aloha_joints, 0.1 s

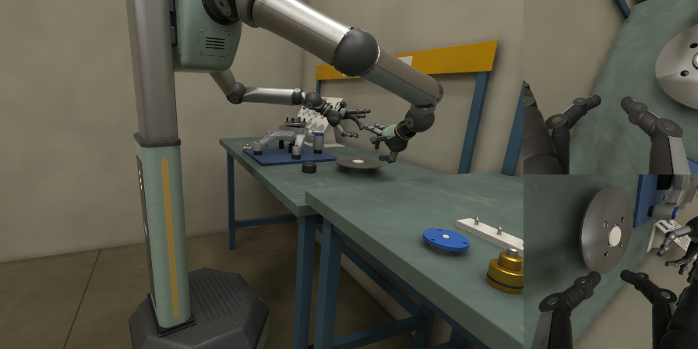R joints 41 53 -51 63 -56 30 8, 603 -307 875, 30 76 -58, 2 60 80, 25, tips 0 -22 145, 23 103 129, 0 21 146, -23 100 131. L joints 38 12 -47 73 -26 -24 80, 707 -93 918, 59 -61 -52, -75 -19 -63, 26, tips 0 23 145, 23 -101 130, 0 -21 147, -23 -102 129. Torso joints 814. Base. Camera -280 -1019 1088, 47 84 -28, 88 -48 1
[0.657, 0.201, -0.828, 1.267, -0.452, -0.421, 1.394, 0.20, 0.000, 0.023, 0.145, 0.023, -0.101, 0.130, 0.000, -0.021, 0.147, -0.023, -0.102, 0.129, 0.713, 0.918, -0.894, 1.094, -0.977, 0.516, 0.142, 0.20, 0.000, -0.022, 0.145, 0.023, 0.103, 0.129, 0.000, 0.021, 0.146, -0.023, 0.100, 0.131, 0.814, 0.000, 0.000, 0.000]

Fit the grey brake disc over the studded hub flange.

[0.679, 0.229, -0.873, 1.267, -0.486, -0.364, 1.304, 0.20, 0.000, 0.023, 0.145, 0.023, -0.103, 0.129, 0.000, -0.021, 0.147, -0.023, -0.103, 0.129, 0.713, 0.918, -0.893, 1.096, -0.978, 0.512, 0.145, 0.20, 0.000, -0.022, 0.145, 0.023, 0.103, 0.129, 0.000, 0.021, 0.147, -0.023, 0.104, 0.127, 0.814, 0.000, 0.000, 0.000]
